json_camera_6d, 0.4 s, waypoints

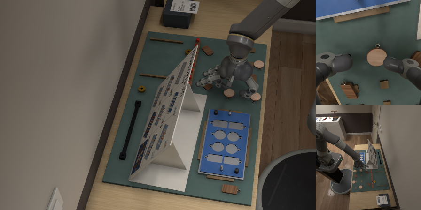R 277 -51 1847, 2 61 79, -91 -33 27, 44, tips 0 -35 158, 30 125 156, 0 32 160, -30 121 160. Base. Camera 1487, -4 -62 -78
{"arm": {"position": [0.277, -0.051, 1.847], "rotation": [-0.425, 0.721, -0.548, -0.905, -0.326, 0.273], "gripper": 0.044, "thumb": [0.000, -0.035, 0.158], "index": [0.030, 0.125, 0.156], "middle": [0.000, 0.032, 0.160], "ring": [-0.030, 0.121, 0.160]}, "base": [0.000, 0.000, 0.000]}

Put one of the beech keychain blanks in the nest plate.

{"arm": {"position": [0.269, -0.064, 1.869], "rotation": [-0.447, 0.715, -0.537, -0.894, -0.345, 0.285], "gripper": 0.044, "thumb": [0.000, -0.035, 0.158], "index": [0.030, 0.126, 0.157], "middle": [0.000, 0.033, 0.160], "ring": [-0.030, 0.126, 0.156]}, "base": [0.000, 0.000, 0.000]}
